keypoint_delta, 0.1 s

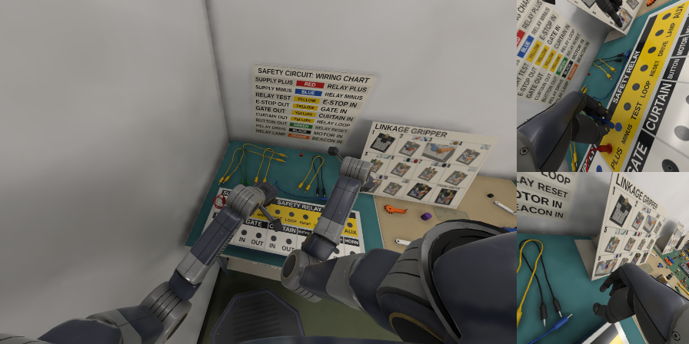R 347 603 402, -4 100 7, 88 0 48, 13, tips 14 27 125, 15 66 125, 7 44 74, -10 40 66, -22 39 59. L 22 615 338, -13 98 15, -66 3 -75, 0, tips 14 -41 124, 27 -59 127, 6 -50 124, -10 -43 56, -22 -42 51. Base. Head -11 52. Camera 707, 0 78 62, 100 0 0

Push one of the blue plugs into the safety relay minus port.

R500500499495500498503500502t500499500i500500500m500500500r500500499l501500500 L488501495520503505520500505t503485494i495514495m500505498r500500500l500500500 B500500500 E500500
